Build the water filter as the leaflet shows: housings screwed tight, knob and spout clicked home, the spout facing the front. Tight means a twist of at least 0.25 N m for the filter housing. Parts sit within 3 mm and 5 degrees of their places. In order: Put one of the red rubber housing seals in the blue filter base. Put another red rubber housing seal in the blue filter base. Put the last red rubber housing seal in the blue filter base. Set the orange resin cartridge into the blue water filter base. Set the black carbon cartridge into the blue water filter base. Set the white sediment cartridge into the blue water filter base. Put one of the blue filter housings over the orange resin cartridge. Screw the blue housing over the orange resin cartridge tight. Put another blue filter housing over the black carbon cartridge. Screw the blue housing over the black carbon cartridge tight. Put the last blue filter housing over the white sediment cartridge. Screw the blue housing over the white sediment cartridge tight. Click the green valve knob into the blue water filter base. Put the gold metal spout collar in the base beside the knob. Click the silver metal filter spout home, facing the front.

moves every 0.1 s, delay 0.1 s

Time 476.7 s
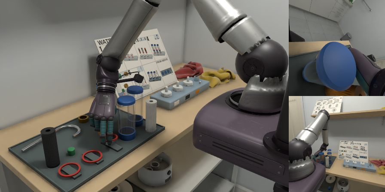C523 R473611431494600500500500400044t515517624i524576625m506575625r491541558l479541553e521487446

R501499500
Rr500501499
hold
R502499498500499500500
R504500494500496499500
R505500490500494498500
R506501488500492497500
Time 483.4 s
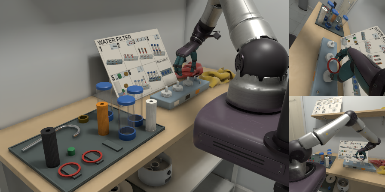C523 R550594540500600500410500456052t515513624i524581625m506579625r490542556l478542551e567498479

R511527513501507500500
hold
hold
hold
hold
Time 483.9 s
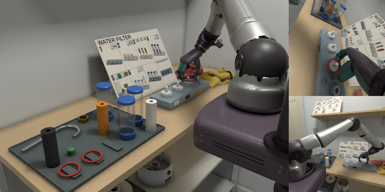C523 R554602546500600500407500464052t515513624i524581625m506579625r490542556l478542551e570507483

hold
hold
R499499498
R498499497
hold
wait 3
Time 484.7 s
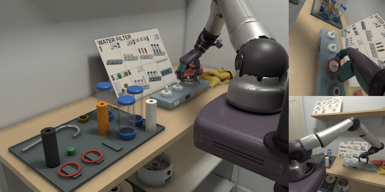C523 R553602545500600500407500463052t515513624i524581625m506579625r490542556l478542551e570507483

R499501500
R497504501
R497507501
R497509500
R499510499
R500509498
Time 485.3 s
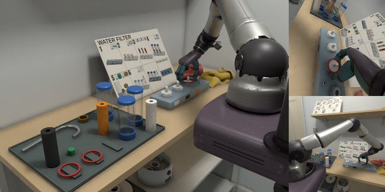C523 R553605546500600500407500463052t515513624i524581625m506579625r490542556l478542551e570508484

R500506499
hold
R500501499
hold
hold
R500499498500501500500t501509499i500496500m500495499r500501500
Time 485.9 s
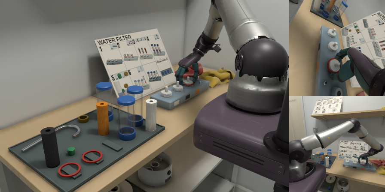C523 R552607546500600500407500463052t515513624i524581625m506579625r490542556l478542551e570510484

Rt500503500i500499500m500498500
R500498498t500499500i500501500m500501500r500499500
R500494498500501500500t500497500i500503500m500503500r500499500
R498483494t500495500i500505500m500505500
R494469487500501500500t500493500i500507500m500509500r500500503l500498504
R487459473500502500500t500495500i500504500m500507500r500499503l500499503
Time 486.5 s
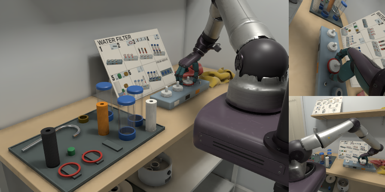C523 R552606545500600500406500465059t515509624i524584625m506582626r490542556l478542551e570508484

R479456460500503500500t500498500r500499507l501498505
R472459448500504500500l501500503e483441460
R468464441500504500500r500500504l500500503e482443455
R466470437500504500500r500500502l500500502e483447452
R465473435499504500500r500500502e486451450
